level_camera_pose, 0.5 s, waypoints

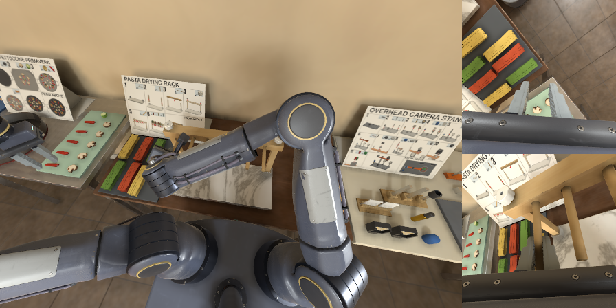R -202 490 336, -22 63 75, 86 48 -15, 11. L -551 429 260, 0 100 0, -80 0 -60, 30. Base. Camera 732, 0 83 56, 100 0 0
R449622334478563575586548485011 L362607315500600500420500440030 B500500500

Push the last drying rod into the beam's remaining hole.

R450623340478563575586548485000
